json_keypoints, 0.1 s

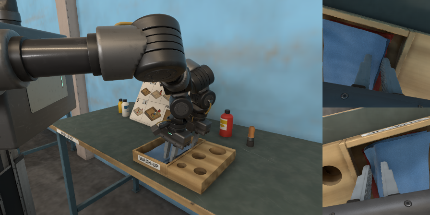R 487 52 41, -16 15 -97, -71 67 22, 18. L 582 154 41, -16 15 -98, 71 -67 -22, 17. Base. Camera 437 -580 401, 3 96 -27, 100 -4 -2
{"right": {"points": [506.0, 33.1, 157.6, 499.9, 39.0, 36.4, 473.3, 64.0, 44.8]}, "left": {"points": [601.6, 135.7, 157.7, 595.8, 141.6, 36.5, 569.1, 166.6, 44.8]}, "base": [0.0, 0.0, 0.000]}

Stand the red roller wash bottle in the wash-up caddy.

{"right": {"points": [505.6, 33.4, 172.5, 500.4, 38.1, 51.3, 473.7, 63.3, 59.2]}, "left": {"points": [601.6, 135.8, 173.0, 596.8, 140.7, 51.7, 570.1, 165.7, 59.6]}}
